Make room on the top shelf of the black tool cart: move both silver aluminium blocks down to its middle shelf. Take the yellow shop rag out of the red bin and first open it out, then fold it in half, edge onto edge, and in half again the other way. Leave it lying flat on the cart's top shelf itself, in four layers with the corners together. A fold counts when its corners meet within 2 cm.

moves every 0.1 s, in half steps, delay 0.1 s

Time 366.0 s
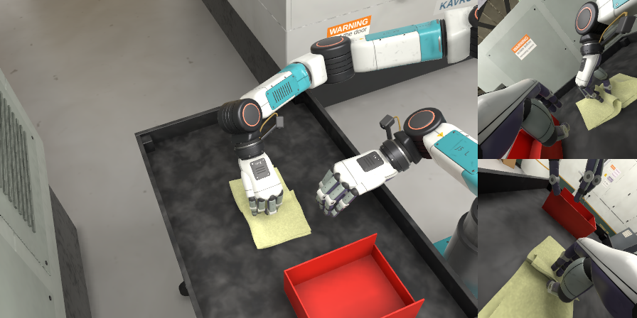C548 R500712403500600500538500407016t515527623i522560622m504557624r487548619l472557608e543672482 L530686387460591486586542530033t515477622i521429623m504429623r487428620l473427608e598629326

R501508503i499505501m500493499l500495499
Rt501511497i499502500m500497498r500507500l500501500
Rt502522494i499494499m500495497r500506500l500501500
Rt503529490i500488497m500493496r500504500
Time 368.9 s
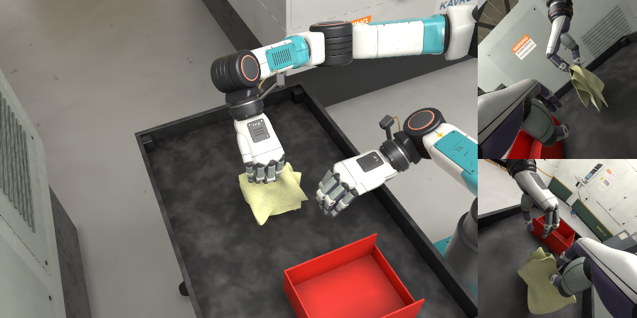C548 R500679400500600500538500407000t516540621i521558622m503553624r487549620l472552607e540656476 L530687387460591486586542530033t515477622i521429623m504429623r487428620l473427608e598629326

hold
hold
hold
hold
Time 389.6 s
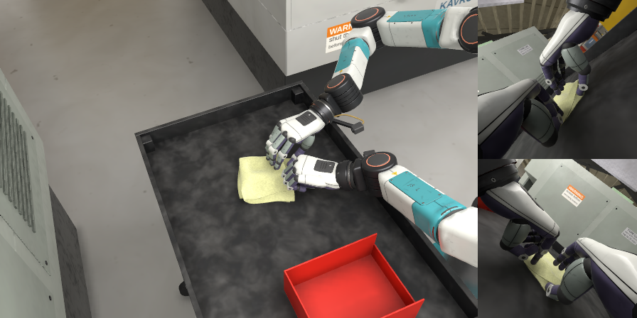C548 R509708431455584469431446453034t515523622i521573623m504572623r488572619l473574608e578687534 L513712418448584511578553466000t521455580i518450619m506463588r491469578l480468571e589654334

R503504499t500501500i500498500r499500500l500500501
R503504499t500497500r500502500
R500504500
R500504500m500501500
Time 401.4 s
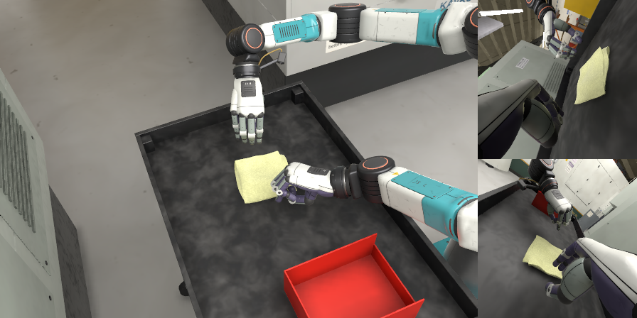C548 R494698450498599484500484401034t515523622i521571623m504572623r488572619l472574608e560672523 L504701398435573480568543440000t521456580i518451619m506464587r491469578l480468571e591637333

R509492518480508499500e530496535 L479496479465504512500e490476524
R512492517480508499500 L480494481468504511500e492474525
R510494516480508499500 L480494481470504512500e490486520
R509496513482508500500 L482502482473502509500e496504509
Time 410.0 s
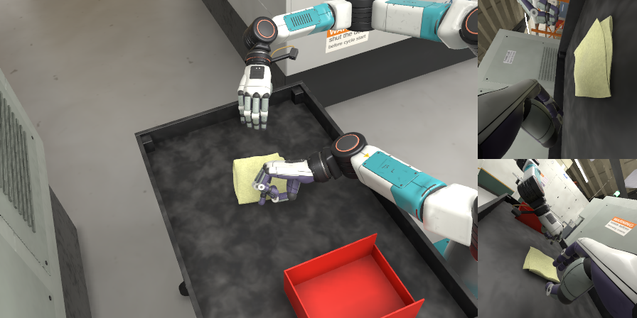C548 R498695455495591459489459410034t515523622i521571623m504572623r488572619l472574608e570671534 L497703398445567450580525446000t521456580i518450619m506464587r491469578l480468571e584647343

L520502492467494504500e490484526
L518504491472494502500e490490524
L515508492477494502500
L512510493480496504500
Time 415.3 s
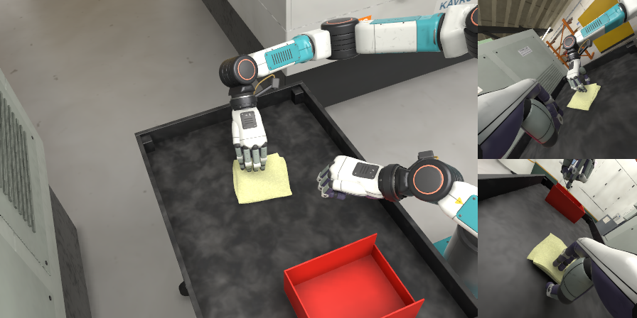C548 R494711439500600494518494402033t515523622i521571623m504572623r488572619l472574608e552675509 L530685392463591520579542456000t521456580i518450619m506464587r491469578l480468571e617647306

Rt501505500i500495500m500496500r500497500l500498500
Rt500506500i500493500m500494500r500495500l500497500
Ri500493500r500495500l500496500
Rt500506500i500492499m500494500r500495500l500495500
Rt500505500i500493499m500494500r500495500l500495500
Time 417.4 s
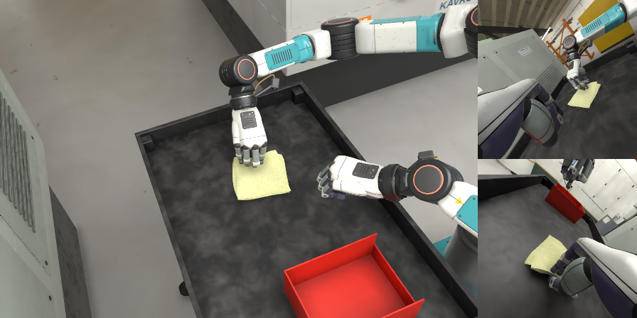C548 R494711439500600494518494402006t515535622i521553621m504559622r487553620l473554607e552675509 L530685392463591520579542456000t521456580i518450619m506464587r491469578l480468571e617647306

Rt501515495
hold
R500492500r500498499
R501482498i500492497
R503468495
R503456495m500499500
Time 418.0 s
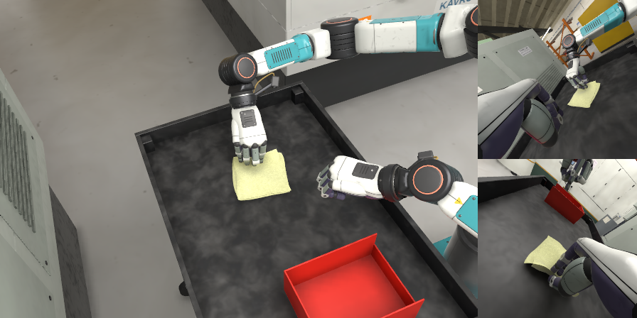C548 R494709438501600495518495402004t515538622i522554621m504559622r487553620l473553607e551674509 L530685392463591520579542456000t521456580i518450619m506464587r491469578l480468571e617647306

R503450495t501513495
R504450493
R504452491l500499500
R505458489
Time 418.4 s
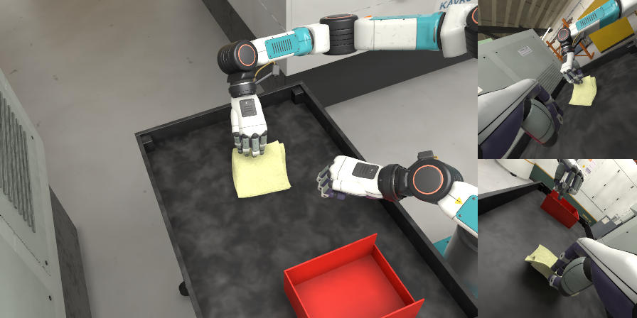C548 R494698437500600495518495402003t516538622i522554621m504558622r487553620l473553607e550670508 L530685392463591520579542456000t521456580i518450619m506464587r491469578l480468571e617647306

R505462489
R505462489
R506462487
R506464487
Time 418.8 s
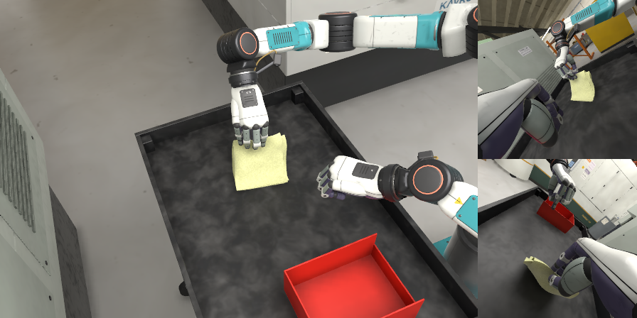C548 R495690434500600495518495402003t516538622i522554621m504558622r487553620l473552607e548668506 L530685392463591520579542456000t521456580i518450619m506464587r491469578l480468571e617647306

R506466492
R504468495
R502470496
R503474499e496482498
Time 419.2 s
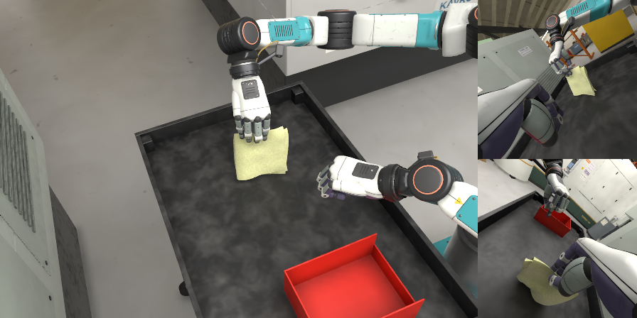C548 R496682433500600495518495402003t516538622i522554621m504558622r487553620l473552607e547665504 L530685392463591520579542456000t521456580i518450619m506464587r491469578l480468571e617647306

R502480501
hold
R500498500
hold
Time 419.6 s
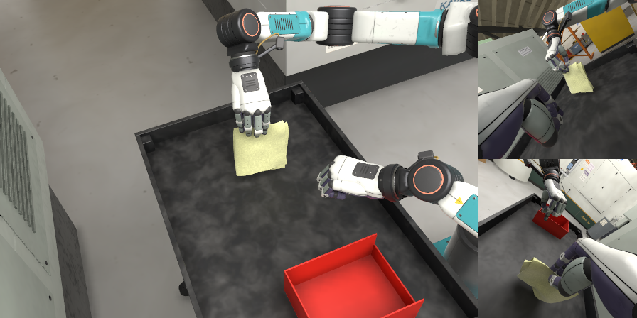C548 R497679433500600495518495402003t516538622i522554621m504558622r487553620l473552607e547663504 L530685392463591520579542456000t521456580i518450619m506464587r491469578l480468571e617647306

hold
R502498501
hold
hold
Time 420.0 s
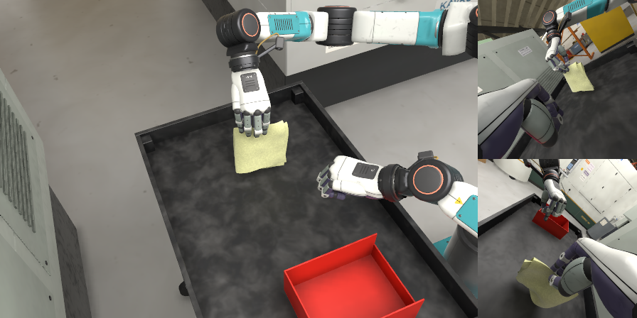C548 R496679433500600495518495402003t516538622i522554621m504558622r487553620l473552607e547663504 L530685392463591520579542456000t521456580i518450619m506464587r491469578l480468571e617647306

hold
hold
hold
hold
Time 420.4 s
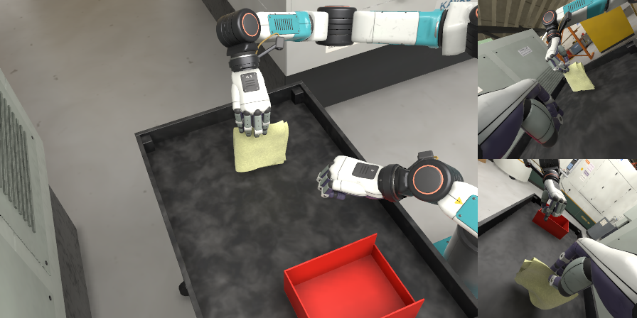C548 R497679433501600495518495402003t516538622i522554621m504558622r487553620l473552607e547663504 L530685392463591520579542456000t521456580i518450619m506464587r491469578l480468571e617647306

hold
hold
hold
hold
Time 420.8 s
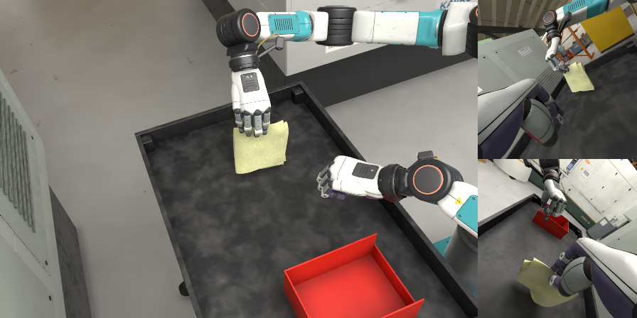C548 R497679433501600495518495402003t516538622i522554621m504558622r487553620l473552607e547663504 L530685392463591520579542456000t521456580i518450619m506464587r491469578l480468571e617647306

hold
hold
hold
hold
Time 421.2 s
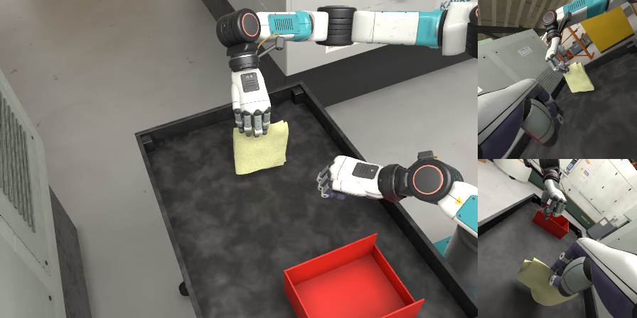C548 R497679433501600495518495402003t516538622i522554621m504558622r487553620l473552607e547663504 L530685392463591520579542456000t521456580i518450619m506464587r491469578l480468571e617647306

hold
hold
R502502496506500501500 L503498499
R503506490511502501500 L504498497
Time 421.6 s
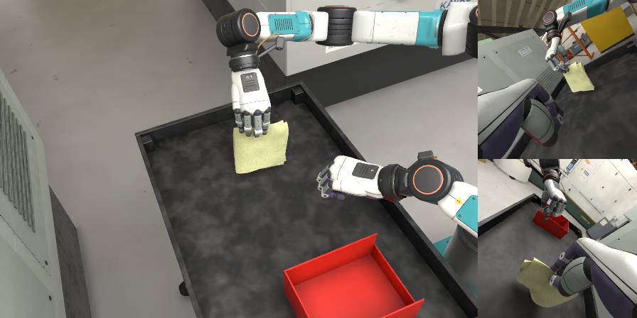C548 R496679433500600495518495402003t516538622i522554621m504558622r487553620l473552607e547663504 L530685392463591520579542456000t521456580i518450619m506464587r491469578l480468571e617647306

R503508484514502503500 L506498496
R504512482519500503500 L511496496
R504514478522500504500 L513494495
R505514471522500504500 L514494494
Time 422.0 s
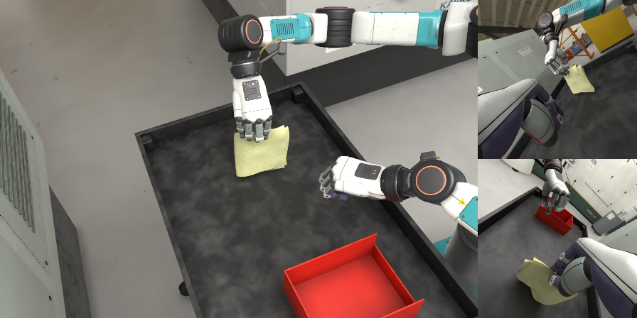C548 R497682430499600508517508402003t516538622i522554621m504558622r487553620l473552607e545661499 L532684391463591520579542456000t521456580i518450619m506464587r491469578l480468571e619647305

R506516470521500503500 L517494493
R506516470516500503500 L517494493
R507514468513500504500 L516494494
R508516466513500502500 L516496494
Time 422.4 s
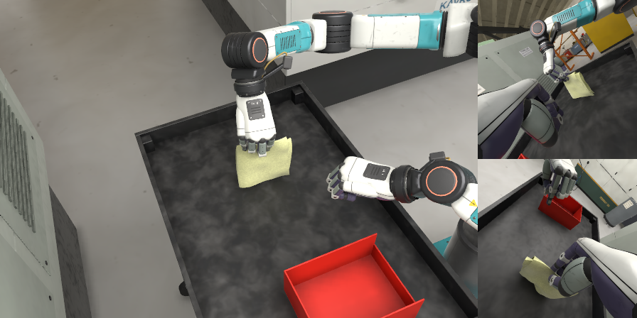C548 R498686423496597522516522404003t516538622i522554621m504558622r487553620l473552607e542660491 L535683390462591520579542456000t521456580i518450619m506464587r491469578l480468571e623647303

R507518463513500502500 L513496495
R507522463512500503500 L509496495
R507524463512500503500 L508496497
R507526463513500502500 L505496498
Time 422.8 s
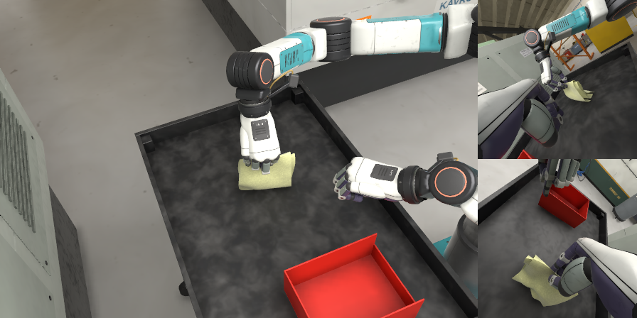C548 R499690416494595531516532407003t516538622i522554621m504558622r487553620l473552607e541660483 L538683389463591520579542456000t521456580i518450619m506464587r491469578l480468571e625646302

R507528463510500503500 L503498499
R508530466510500503500
R506530470510500503500
R506530470510500503500
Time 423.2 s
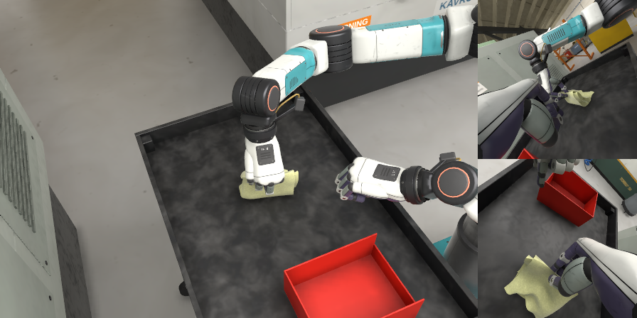C548 R501697408493592540515540410003t516538622i522554621m504558622r487553620l473552607e540662475 L538682389463591520579542456000t521456580i518450619m506464587r491469578l480468571e625646302

R506530470508500502500e497500465
R505528471508500502500
R503526475508500502500
R505526476506500501500
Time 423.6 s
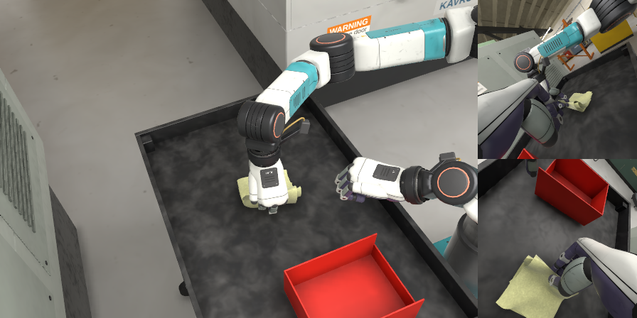C548 R502703402492589546515547413003t516538622i522554621m504558622r487553620l473552607e540662467 L538682389463591520579542456000t521456580i518450619m506464587r491469578l480468571e625646302

R506524478505500503500
R504520482504500502500
R503512490
hold
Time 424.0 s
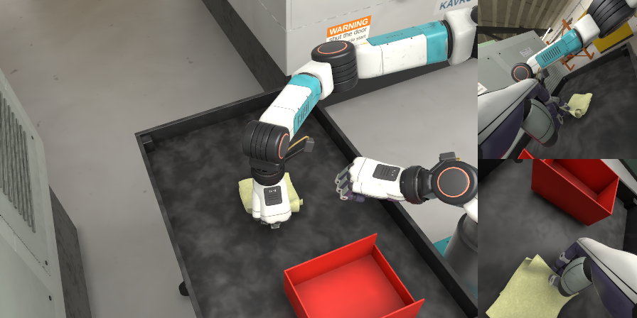C548 R502708397492587549514550415003t516538622i522554621m504558622r487553620l473552607e541664463 L538682389463591520579542456000t521456580i518450619m506464587r491469578l480468571e625646302

hold
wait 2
Lt499500506i499492502m500498503r500500501
Lt498508525i499476504m499490517r499496515l500499505
Lt495533540i501459503m498464533r497481534l497488523
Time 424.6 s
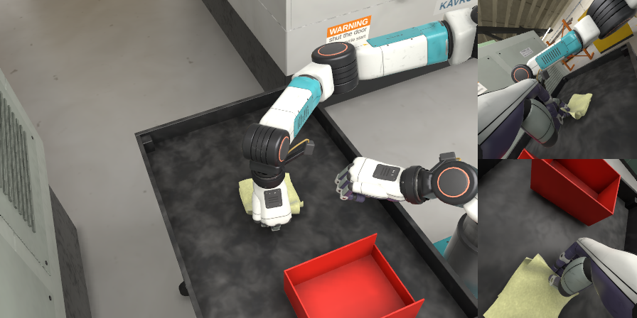C548 R502709397492587549514550414003t516538622i522554621m504558622r487553620l473552607e541664463 L538682389463591520579542456000t521455584i517446621m506463589r491469579l480468571e625646302

Lt495551534i503461499m498444531r496447541l492461534
R500498500502500501500 Li505470496m499451518r497435526l493437522
Lt498526502i503484496m500470503r499449508l495443504
Lt499511499m500482499l498471495
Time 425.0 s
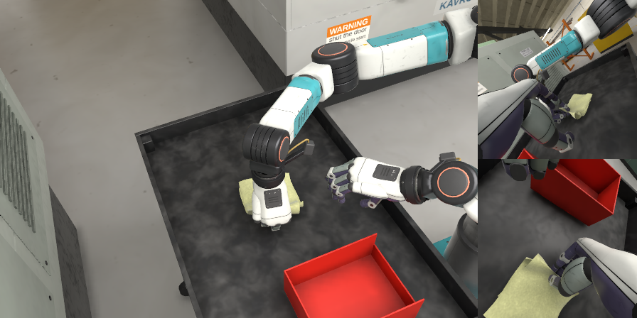C548 R502708397491586550514550415003t516538622i522554621m504558622r487553620l473552607e541664462 L538682389463591520579542456084t516503623i520401620m504408624r487412622l473419606e625646302

Lr500491498l500489495
Lr500495499l500496498
R502498501498500499500 L500498500501498498500t500498500i500502501m500503500r500499499l500499500
R500486509492502498500 L500492500504496495500t500494500i500505502m500508500r500504499l500504502
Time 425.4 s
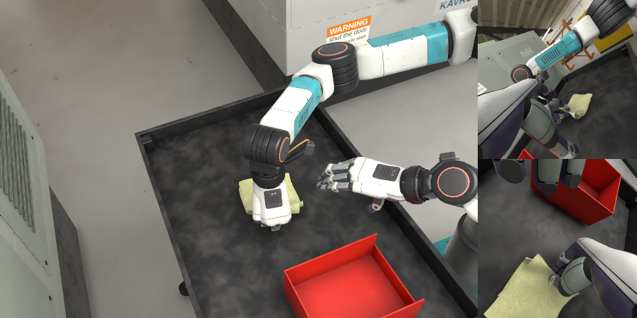C548 R502708397491586550514550415003t516538622i522554621m504558622r487553620l473552607e541664463 L538682389463591520579542456093t515510622i521397619m504395623r487396620l472400599e625646302

R497472519486502497500 L498486499505496494500t500490500i500508502m500511500r500509499l500507504
R495460529479504497500 L496480498507494490500t500489500i500509502m500511500r500510500l500508504
R495452533475506497500 L494478499509492487500t500489500i500510502m500511500r500511500l500507503
R493444537473512496500 L491472500512488484500t500489500m500511500r500511500l500508503
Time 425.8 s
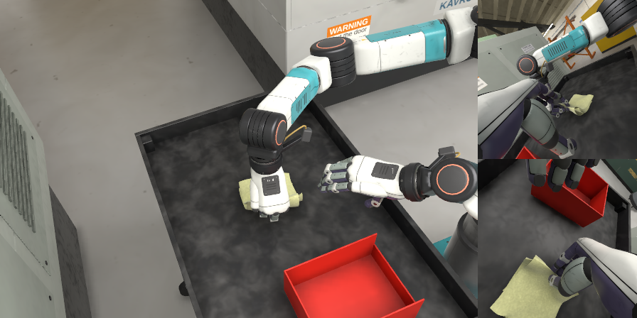C548 R502702402494592539513539409003t516538622i522554621m504558622r487553620l473552607e540663473 L538679388468592523584539462077t515499622i521406621m504408623r487406619l472407603e624643303

R494438539472516493500 L489470499516484481500t500490500i500508501m500510500r500511500l501508503
R494440535475520492500 L488470501520482481500t500492500i500508501m500505500r500505500l500504501e488478510
R494446530479522492500 L488474503523480480500t500494500i500508500m500504500r500505500l500504501
R495450529484524492500 L488476503524478483500t500501500i500504500m500501500
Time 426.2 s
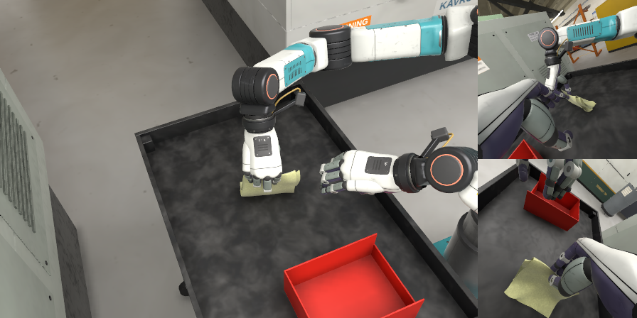C548 R500689409502598520502520402003t515538622i522554621m504558622r487553620l473552607e541663486 L535673389478592532593530478055t515487622i521416623m504418623r487417620l472415606e622639305

R495454529487524491500e506486538 L488478505524478487500t500506500i500499500m500501500r500501500l500501500
R496456527487522491500 L488480510525476490500t500503500i500501500r500501500l500501500
R495458524487522489500 L488482512524476492500t500497500
R495462524490522488500 L489484514525474494500t500492499i500505500m500502500
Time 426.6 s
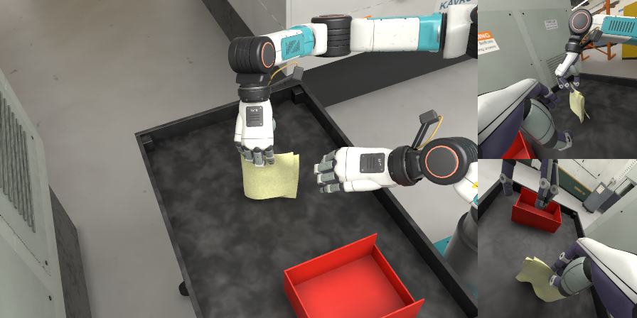C548 R500679414511599508485509402003t515538622i522554621m504558622r487553620l473552607e543660493 L533668391480587546597523500056t515490622i521418623m504419623r487419619l472418606e619640306

R495464524490522488500 L490486515523472498500t500499500i500501500m500501500l500496499
R495466524490520488500 L493488519522472500500t500499500i500501500l500499500
R496468522490518488500 L492488521522472500500i500499500l501503501
R494468522490518488500 L492490521522472500500l501503501e479508512
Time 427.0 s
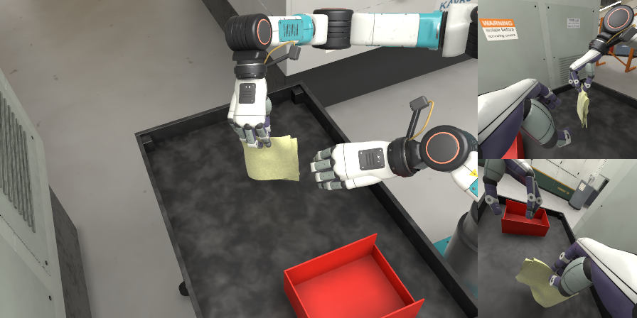C548 R499672419521598497470504405003t515538622i522554621m504558622r487553620l473552607e544659498 L530665395471578555595519524050t515486622i521421623m504420623r487419619l472416606e615643308

R495470520491518487500 L492490521521472502500l500501500
R497472521491518487500 L494490522521470503500
R494474522491518487500 L494492522521470503500
R495472520491518487500 L493492523521470503500
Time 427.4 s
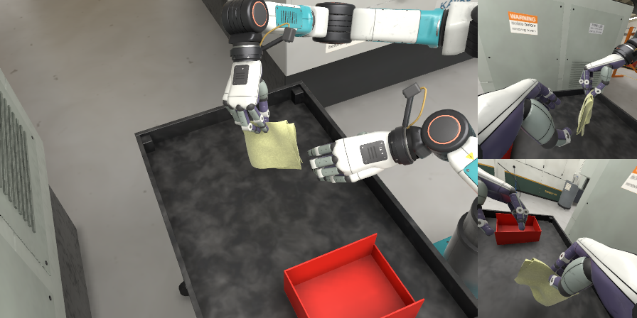C548 R498665423529595487457501410003t515538622i522554621m504558622r487553620l473552607e545658501 L528663399457568559587514547050t515485622i521420623m504420623r487419619l472418606e609646312

R497472521493518488500 L493492523521472503500
R497474521493516488500 L493490523521472503500
R496474518493516488500 L494492522519472503500e463504535
R497476516492514489500 L495494520517476502500
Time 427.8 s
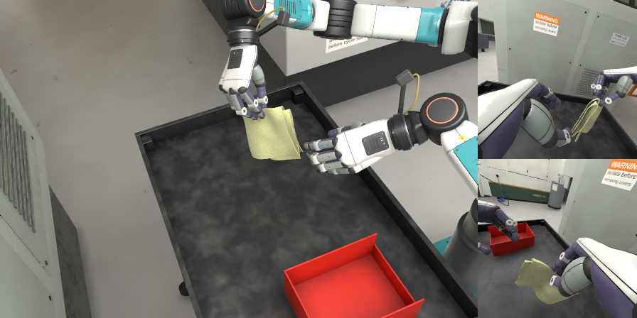C548 R497659427536590477446500416003t515538622i522554621m504558622r487553620l473552607e546657504 L525661404442557558574507567050t515485622i521420623m504420623r487419619l472418606e600649319

R499480515493512492500 L496494518514480503500
R499486511496510494500 L497496514511484501500
R498488508498506495500 L497496510508488502500
R500492504497504496500 L500496504
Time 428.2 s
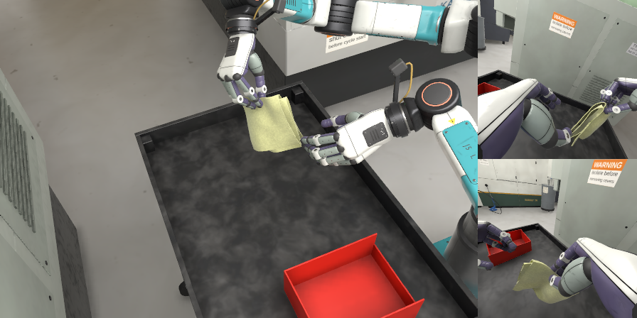C548 R496655430539587470438500421003t515538622i522554621m504558622r487553620l473552607e547656506 L524659408434551555564500577050t515485622i521420623m504420623r487419619l472418606e595650325

hold
L500498500500500500500
hold
hold
